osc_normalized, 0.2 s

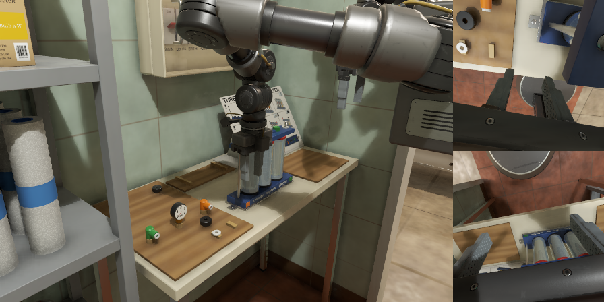R 281 -2 314, 0 0 -100, 0 100 0, 110. L 444 219 126, 0 0 -100, -12 -99 1, 40. Base. Camera -16 883 481, 60 -73 -34, -77 -64 1

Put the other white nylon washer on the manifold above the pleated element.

[0.000, 0.000, 0.000, 0.000, 0.000, 0.000, -1.00, 0.007, 0.256, -0.113, 0.005, -0.007, 0.036, 0.27, 0.000, 0.000, 0.000]
